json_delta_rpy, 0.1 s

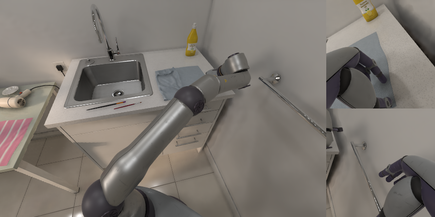R 395 -242 1225, 0 0 -100, 98 -20 0, 106, tips 16 -12 136, 28 115 137, 5 116 138, -18 116 134. L 726 56 930, 7 -8 -99, -67 -74 1, 10, tips 16 -28 137, 24 -74 138, 6 -36 99, -11 -30 88. Head 27 49. Camera 40 35 1442, 59 30 -75, 45 -89 0

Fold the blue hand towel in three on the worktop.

{"left": {"position": {"x": 0.0, "y": 0.1, "z": -2.1}}}
